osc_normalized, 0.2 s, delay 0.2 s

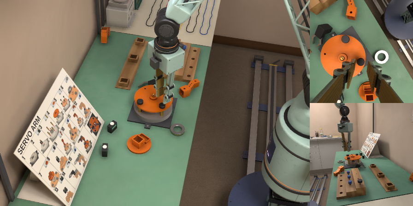R 602 19 148, 0 -2 -100, -75 66 -1, 35. Base. Camera 419 1253 1339, 12 -70 -71, -98 -21 4

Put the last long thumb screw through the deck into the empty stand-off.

[-0.003, 0.000, 0.020, 0.000, 0.000, 0.000, 0.61, 0.000, 0.000, 0.000]
